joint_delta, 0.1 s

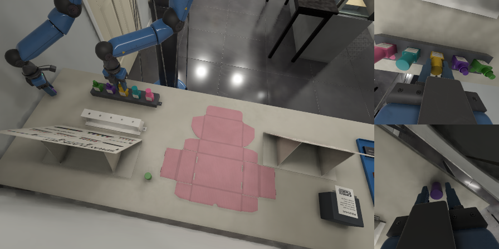R joints 39 23 50 0 -74 6, 447 -511 23, 0 0 -100, -70 -71 0, 43. L joints -47 16 75 0 -91 47, 390 -114 96, 0 0 -100, 0 -100 0, 28. Torso joints 845. Base. Camera 892 282 827, -44 -3 -90, -18 98 6

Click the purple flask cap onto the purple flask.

R500497507500497500476 L499497510500491501491 B500500500
